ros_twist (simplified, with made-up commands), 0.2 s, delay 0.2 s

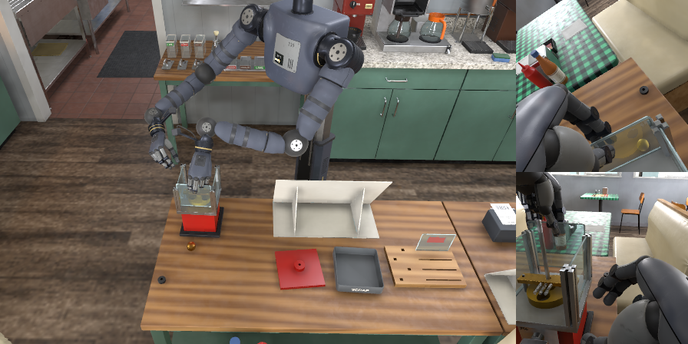R 561 -157 999, -18 65 -74, 79 54 28, 41, tips 15 19 124, 24 75 125, 6 75 125, -10 40 66, -21 39 60. L 608 54 1038, 13 -11 -98, -69 -73 -1, 0, tips 14 -39 123, 22 -51 125, 5 -51 124, -10 -43 56, -22 -42 51. Base. Camera 1126 972 2000, -51 -56 -65, -75 66 1

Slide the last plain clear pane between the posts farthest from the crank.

right_twist: {linear: {x: 0.000, y: 0.000, z: 0.000}, angular: {x: 0.00, y: 0.00, z: 0.00}}
right_gripper: {position: 0.041}
right_thumb: {thumb_x: 0.000, thumb_y: 0.000, thumb_z: 0.000}
right_index: {index_x: 0.000, index_y: 0.000, index_z: 0.000}
right_middle: {middle_x: 0.000, middle_y: 0.000, middle_z: 0.000}
right_ring: {ring_x: 0.000, ring_y: 0.000, ring_z: 0.000}
right_little: {little_x: 0.000, little_y: 0.000, little_z: 0.000}
left_twist: {linear: {x: -0.003, y: 0.003, z: -0.030}, angular: {x: 0.00, y: 0.00, z: 0.00}}
left_gripper: {position: 0.000}
left_thumb: {thumb_x: 0.000, thumb_y: 0.000, thumb_z: 0.000}
left_index: {index_x: 0.000, index_y: 0.000, index_z: 0.000}
left_middle: {middle_x: 0.000, middle_y: 0.000, middle_z: 0.000}
left_ring: {ring_x: 0.000, ring_y: 0.000, ring_z: 0.000}
left_little: {little_x: 0.000, little_y: 0.000, little_z: 0.000}
cmd_vel: {linear: {x: 0.000, y: 0.000}, angular: {z: 0.00}}
